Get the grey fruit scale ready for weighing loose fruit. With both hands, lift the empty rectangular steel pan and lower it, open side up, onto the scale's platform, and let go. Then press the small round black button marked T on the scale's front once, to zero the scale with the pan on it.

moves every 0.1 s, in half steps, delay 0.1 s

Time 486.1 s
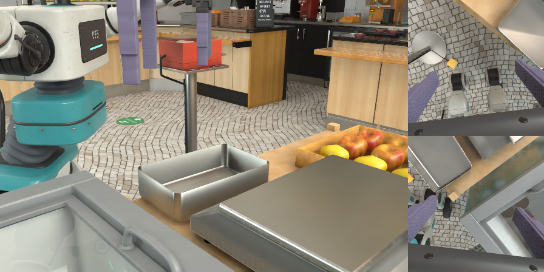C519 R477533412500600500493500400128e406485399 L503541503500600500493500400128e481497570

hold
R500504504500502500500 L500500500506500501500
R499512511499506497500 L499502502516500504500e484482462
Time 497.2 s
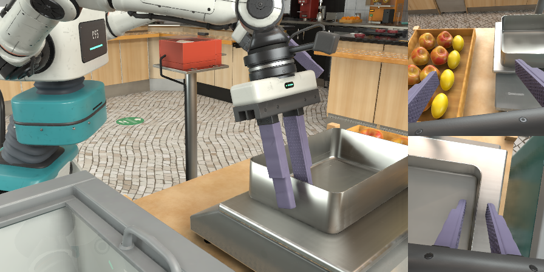C519 R535571375520595477424500434034e448498408 L557544461564559451439500421128e483507563

hold
R499496502
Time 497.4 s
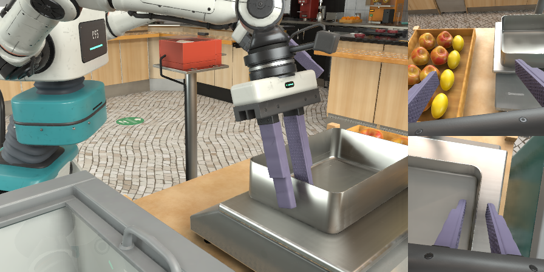C519 R535571375520595477424500434034e448498408 L557544461564559451439500421128e483507563

R496474507
R491450513
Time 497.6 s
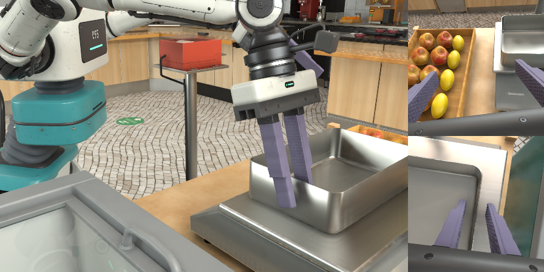C519 R535570375520595477425500434034e448498408 L557544461564559451439500421128e483507563

R483432527498500499500
R475430541496502498488
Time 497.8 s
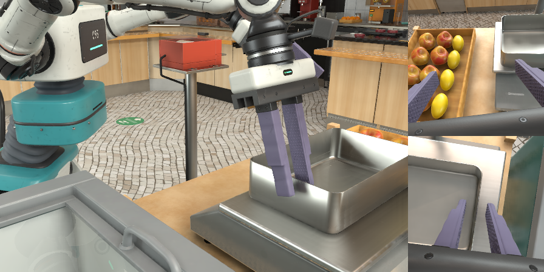C519 R534565377521595477425500434034e447495408 L557544461564559451439500421128e483507563

R470452561495500497500
R466480580494500494475e450468491
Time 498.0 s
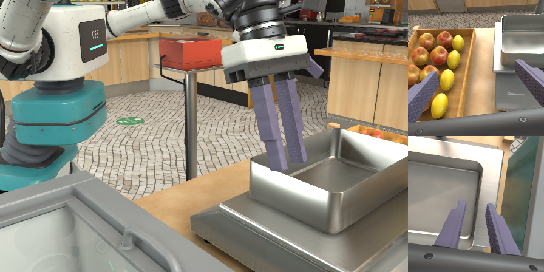C519 R531557381522595475424500435034e442490409 L557544461564559451439500421128e483507563

R465496586492500493500e454478489
R464500588492500493474e465486490
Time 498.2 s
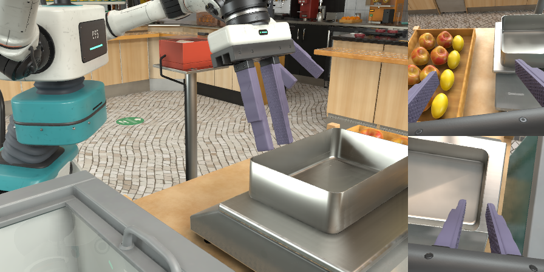C519 R526554392525593472424500435015e434485407 L557544461564559451439500421128e483507563

R466508588492500493500e476486498
R469520583492500493500e488494501
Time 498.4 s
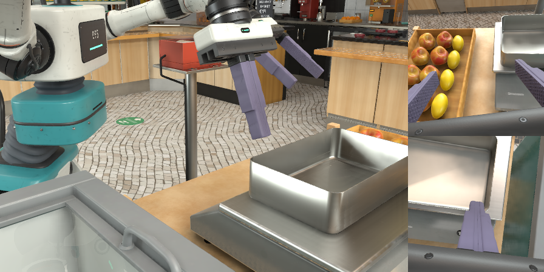C519 R523554400526591469424500434000e432484407 L557544461564559451439500421128e483507563

R476546566492500493500e503508495
R484570546492500493500e515512497 L500500500
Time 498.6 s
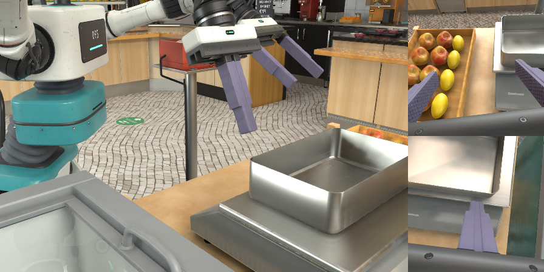C519 R520556409529589466424500434000e431483407 L557544461564559451439500421128e483507563

R492580523496500495500
R498578508499500497500
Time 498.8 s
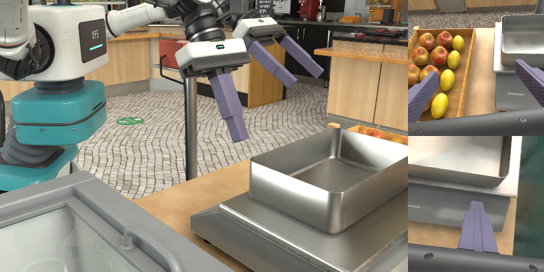C519 R518564414532587463424500435000e432484407 L557544461564559451439500421128e483507563

R500566500
R501548498500500500500e516524491
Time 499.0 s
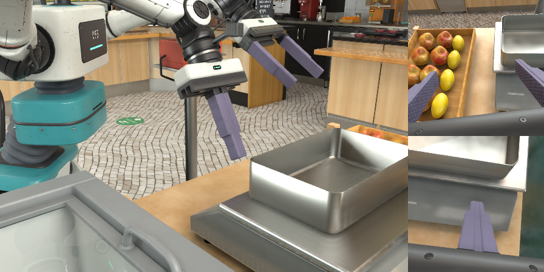C519 R518573415533587462424500435000e435486407 L557544461564559451439500421128e483507563

R501524498e509520491
R500508500
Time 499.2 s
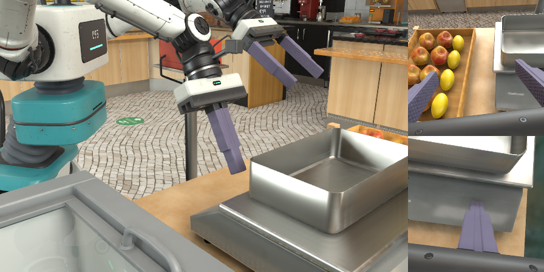C519 R518578415533586462424500435000e437488406 L557544461564559451439500421128e483507563

hold
R500500500
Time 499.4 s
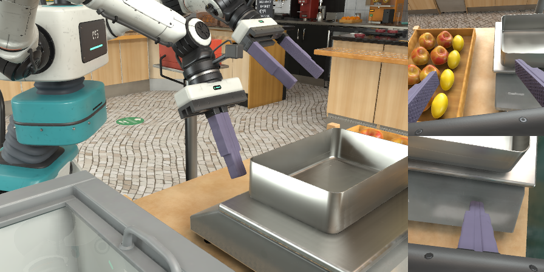C519 R518579415533586462424500435000e437489406 L557544461564559451439500421128e483507563

R500504500
R497518501
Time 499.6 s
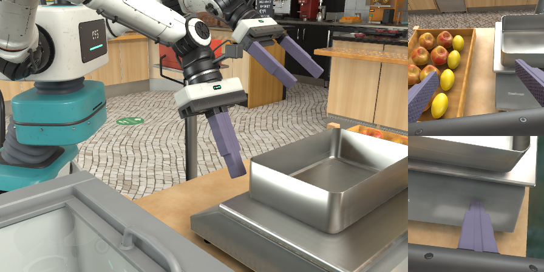C519 R518579415533587462424500435000e437489406 L557544461564559451439500421128e483507563

R495534504
R499538502
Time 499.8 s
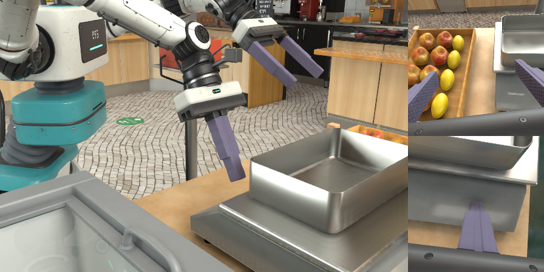C519 R517582415533587462424500435000e438490406 L557544461564559451439500421128e483507563

R502534496
R506524494
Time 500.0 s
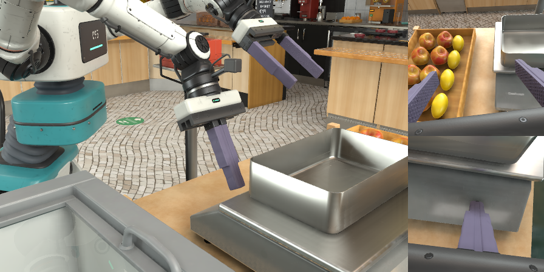C519 R518586415533587462424500435000e440491406 L557544461564559451439500421128e483507563

R506516494
R503508495
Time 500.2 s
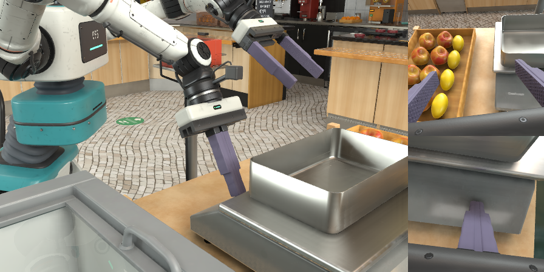C519 R518589415533587462424500435000e441492406 L557544461564559451439500421128e483507563

R502506496
hold
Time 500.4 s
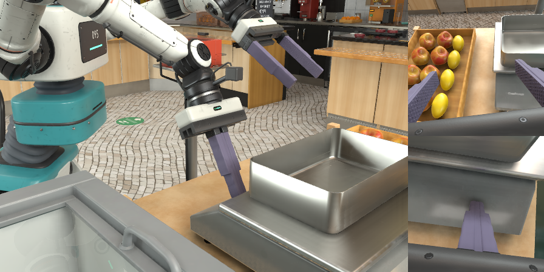C519 R518589415533586462424500435000e441492406 L557544461564558451439500421128e483507563

hold
R493482508
R483458518500500500540
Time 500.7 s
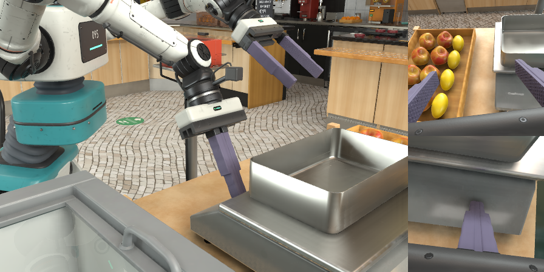C519 R518588415533586462424500435000e441492406 L557544461564558451439500421128e483507563

R478436524500500500540
R477426526500500500540e469474499
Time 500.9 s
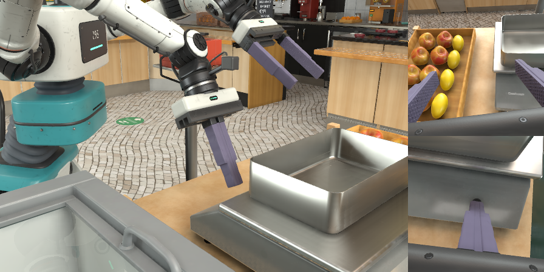C519 R516583417533586462424500435000e439490406 L557544461564559451439500421128e483507563

R480424524500500500540
R482424520501500503540
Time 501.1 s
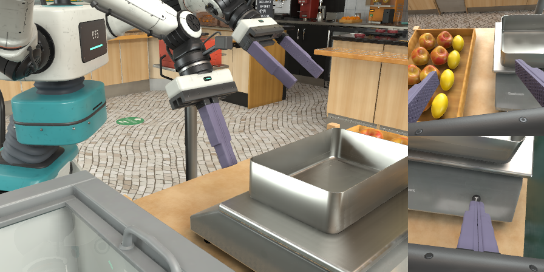C519 R513574420533586462425500434010e435487406 L557544461564559451439500421128e483507563

R486426517501500503540
R490432515500500500540
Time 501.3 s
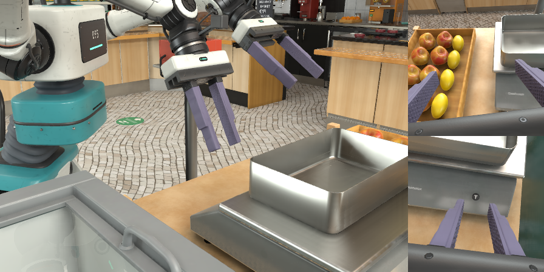C519 R511565422533587462425500434051e432484406 L557544461564559451439500421128e483507563

R490446510500502500540
R493460508500502500540
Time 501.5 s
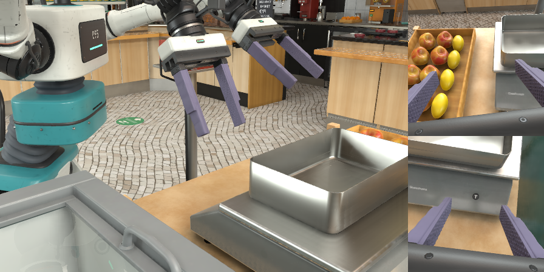C519 R510558424533587463425500434091e429481407 L557544461564559451439500421128e483507563

R498480504499500502527
R500494500
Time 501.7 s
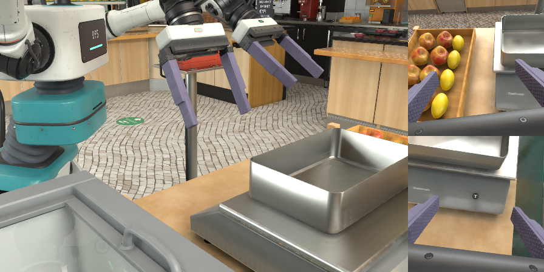C519 R510555425533587462424500435128e428480408 L557544461564559451439500421128e483507563

R500500500500500500500
hold
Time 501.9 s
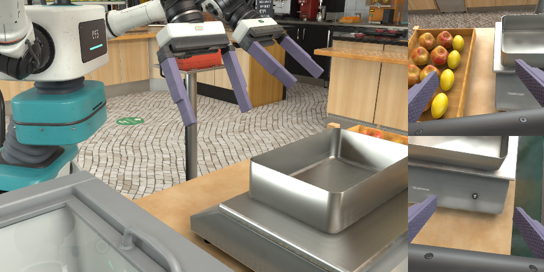C519 R510554425532587462424500435128e428479408 L557544461564559451439500421128e483507563

hold
hold
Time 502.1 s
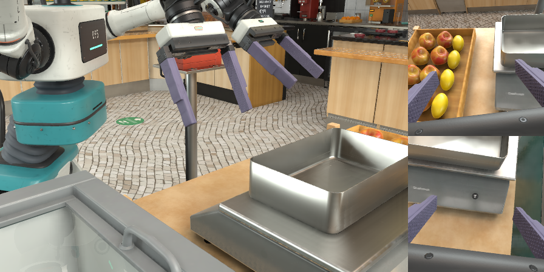C519 R510554425533587462424500435128e427480408 L557544461564559451439500421128e483507563

hold
hold
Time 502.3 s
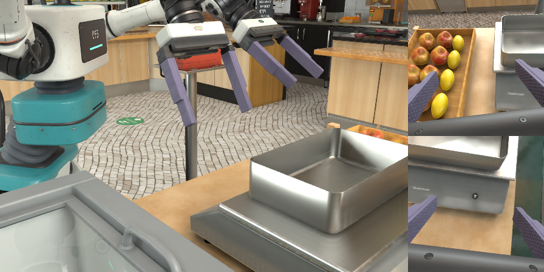C519 R510554425533587462424500435128e427480408 L557544461564559451439500421128e483507563

hold
hold
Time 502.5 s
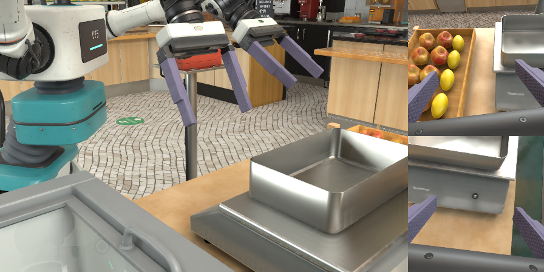C519 R510554425533587462424500435128e427480408 L557544461564559451439500421128e483507563

done
